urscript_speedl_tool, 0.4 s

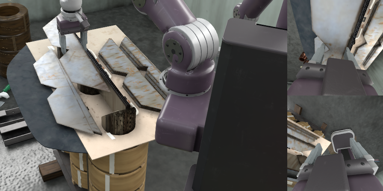R 342 737 1084, 0 100 0, 96 0 -30, 94. L -204 731 1186, 0 100 0, 90 0 43, 63. Camera 902, 4 62 79, 100 -6 0

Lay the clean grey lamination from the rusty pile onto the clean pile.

speedl(in_tool([0.000, 0.000, 0.000, 0.00, 0.00, 0.00]), a=5) # right
rq_move(0) # right
speedl(in_tool([0.000, -0.100, 0.063, 0.00, 0.01, 0.03]), a=5) # left
rq_move(104) # left
